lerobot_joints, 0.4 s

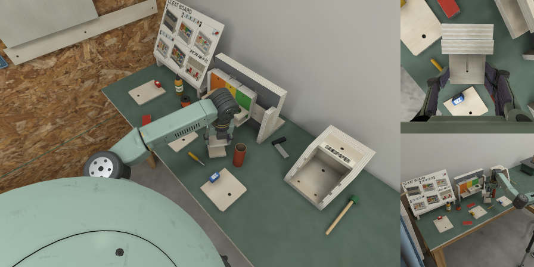R joints -96 104 75 112 83 95 -72, 601 303 102, 12 16 -98, 80 -59 0, 69. Torso joints 606. Base. Camera 218 -24 784, 41 46 -79, 72 -70 -3
{"j1.pos": -95.7, "j2.pos": 104.0, "j3.pos": 75.1, "j4.pos": 111.9, "j5.pos": 82.6, "j6.pos": 94.6, "j7.pos": -71.7, "grip.pos": 58, "t1.pos": 606.4, "forward.pos": 0.0, "left.pos": 0.0, "turn_left.pos": 0.0}

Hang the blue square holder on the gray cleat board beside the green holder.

{"j1.pos": -95.5, "j2.pos": 105.8, "j3.pos": 72.7, "j4.pos": 110.2, "j5.pos": 80.4, "j6.pos": 96.3, "j7.pos": -70.9, "grip.pos": 47, "t1.pos": 606.5, "forward.pos": -0.1, "left.pos": -0.1, "turn_left.pos": 0.0}
